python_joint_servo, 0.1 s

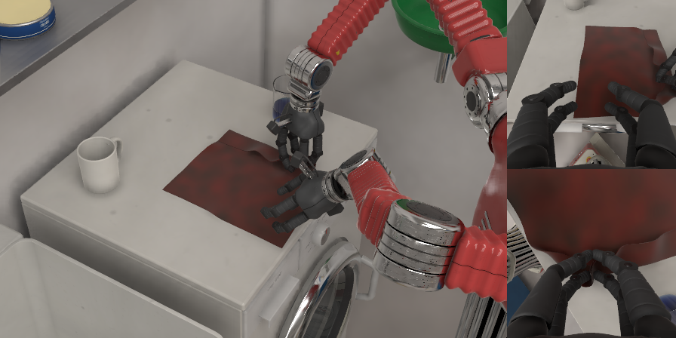R joints 7 113 -25 126 -83 55 -87, 342 -456 877, 6 3 -100, 43 -90 0, 0, tips 19 -4 148, 18 8 149, -18 9 148, -18 -8 148. L joints 111 -16 -112 97 -129 51 2, 427 -291 918, 50 -50 -71, -71 -70 0, 46, tips 18 32 147, 18 -30 146, -18 -30 146, -18 30 147. Torso joints 385. Camera 745 720 1973, -19 -72 -67, -97 24 1
right.servo_j([0.125, 1.973, -0.439, 2.205, -1.450, 0.951, -1.515])
right.gripper.move(0.000)
right.move_thumb(0.019, -0.004, 0.148)
right.move_index(0.018, 0.008, 0.149)
right.move_middle(-0.018, 0.009, 0.148)
right.move_ring(-0.018, -0.008, 0.148)
left.servo_j([1.936, -0.285, -1.963, 1.691, -2.256, 0.890, 0.041])
left.gripper.move(0.046)
left.move_thumb(0.018, 0.032, 0.147)
left.move_index(0.018, -0.030, 0.146)
left.move_middle(-0.018, -0.030, 0.146)
left.move_ring(-0.018, 0.030, 0.147)
torso.move(0.385)

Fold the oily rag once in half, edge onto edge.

right.move_thumb(0.019, 0.003, 0.145)
right.move_index(0.018, -0.005, 0.144)
right.move_middle(-0.018, 0.000, 0.144)
right.move_ring(-0.018, 0.000, 0.144)
left.servo_j([1.938, -0.284, -1.961, 1.691, -2.254, 0.891, 0.040])
left.gripper.move(0.048)
left.move_index(0.018, -0.032, 0.147)
left.move_middle(-0.018, -0.032, 0.147)
left.move_ring(-0.018, 0.032, 0.147)
